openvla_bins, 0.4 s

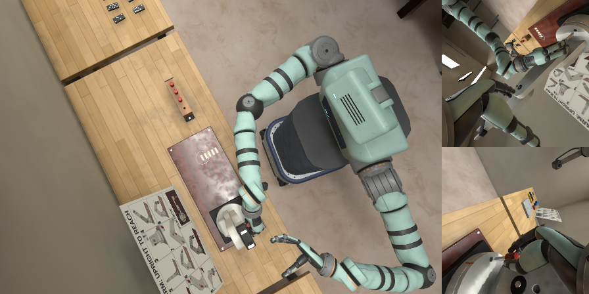R 98 273 1093, -30 29 91, 47 87 -13, 11, tips 13 26 105, 18 50 105, 3 50 106. L 168 317 895, -96 28 -4, 29 95 -13, 81, tips 13 11 103, 18 -89 104, 3 -89 105. Base. Camera 2055, 0 -14 -99

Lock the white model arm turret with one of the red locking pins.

128 128 131 128 128 128 25 128 128 128 128 128 128 128 128 128 128 128 128 128 128 128 255 128 128 128 128 128 128 128 128 128 128 128 128
